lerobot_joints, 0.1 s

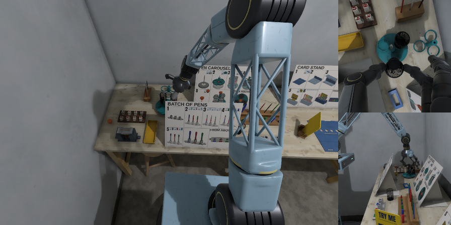R joints -5 38 11 108 19 28 12, 701 224 144, 7 29 -96, 96 -27 0, 43, tips 0 -35 175, 30 95 176, 0 31 178, -30 95 176. Torso joints 555. Camera 13 209 897, 59 4 -81, 7 -100 0
{"j1.pos": -4.8, "j2.pos": 38.1, "j3.pos": 10.7, "j4.pos": 107.8, "j5.pos": 18.7, "j6.pos": 27.8, "j7.pos": 12.3, "grip.pos": 28, "thumb_x.pos": 0.0, "thumb_y.pos": -34.8, "thumb_z.pos": 175.2, "index_x.pos": 30.3, "index_y.pos": 94.9, "index_z.pos": 176.1, "middle_x.pos": 0.0, "middle_y.pos": 31.1, "middle_z.pos": 177.6, "ring_x.pos": -30.3, "ring_y.pos": 94.9, "ring_z.pos": 176.1, "t1.pos": 554.6}

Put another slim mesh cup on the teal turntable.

{"j1.pos": -7.2, "j2.pos": 39.6, "j3.pos": 9.7, "j4.pos": 108.2, "j5.pos": 20.2, "j6.pos": 24.0, "j7.pos": 15.9, "grip.pos": 18, "thumb_x.pos": 0.0, "thumb_y.pos": -28.3, "thumb_z.pos": 173.9, "index_x.pos": 30.3, "index_y.pos": 94.6, "index_z.pos": 176.2, "middle_x.pos": 0.0, "middle_y.pos": 20.7, "middle_z.pos": 175.2, "ring_x.pos": -30.3, "ring_y.pos": 94.6, "ring_z.pos": 176.1, "t1.pos": 554.7}
